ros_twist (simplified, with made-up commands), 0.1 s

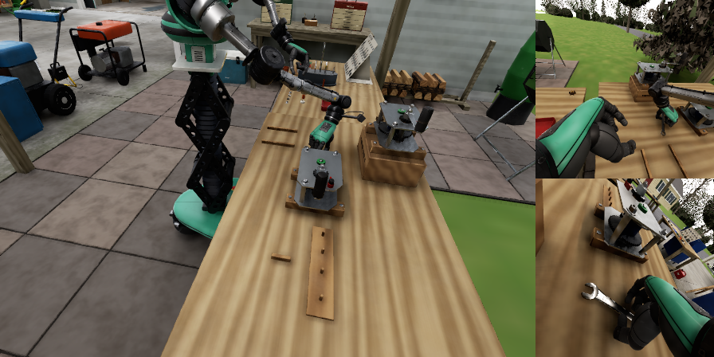R 476 -333 853, 0 1 -100, -67 -75 -1, 11, tips 18 28 106, 18 66 107, 6 43 74, -10 41 66, -22 39 60. L 391 -29 1087, -7 -69 -72, -99 11 0, 17, tips 15 -25 124, 15 -69 125, 7 -43 75, -10 -40 66, -21 -40 59. Base. Camera 206 -1237 1447, 5 78 -62, 100 -2 5

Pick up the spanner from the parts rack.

right_twist: {linear: {x: -0.003, y: 0.005, z: -0.025}, angular: {x: 0.00, y: 0.00, z: 0.00}}
right_gripper: {position: 0.012}
right_thumb: {thumb_x: 0.000, thumb_y: 0.000, thumb_z: 0.000}
right_index: {index_x: 0.000, index_y: 0.000, index_z: 0.000}
right_middle: {middle_x: 0.000, middle_y: 0.000, middle_z: 0.000}
right_ring: {ring_x: 0.000, ring_y: 0.000, ring_z: 0.000}
right_little: {little_x: 0.000, little_y: 0.000, little_z: 0.000}
left_twist: {linear: {x: 0.000, y: 0.000, z: 0.000}, angular: {x: 0.00, y: 0.00, z: 0.00}}
left_gripper: {position: 0.016}
left_thumb: {thumb_x: 0.000, thumb_y: 0.000, thumb_z: 0.000}
left_index: {index_x: 0.000, index_y: 0.000, index_z: 0.000}
left_middle: {middle_x: 0.000, middle_y: 0.000, middle_z: 0.000}
left_ring: {ring_x: 0.000, ring_y: 0.000, ring_z: 0.000}
left_little: {little_x: 0.000, little_y: 0.000, little_z: 0.000}
cmd_vel: {linear: {x: 0.000, y: 0.000}, angular: {z: 0.00}}
